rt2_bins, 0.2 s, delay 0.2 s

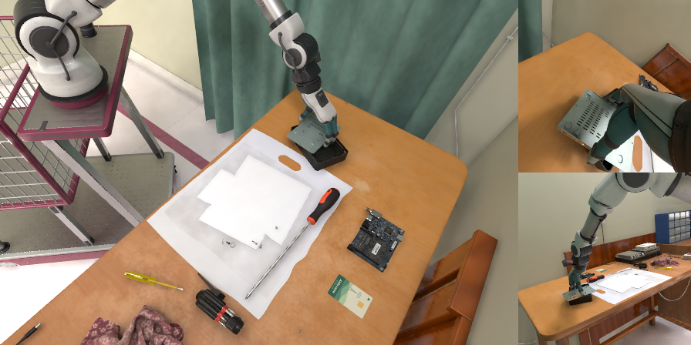R 943 -236 45, -8 9 -99, 67 -73 -12, 96, tips 15 -7 125, 21 107 124, 4 105 125, -12 106 122. Camera 665 -854 692, 11 58 -81, 99 -12 5

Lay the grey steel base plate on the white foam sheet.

0 128 128 132 128 128 128 34 128 128 128 128 128 128 128 128 128 128 128 128
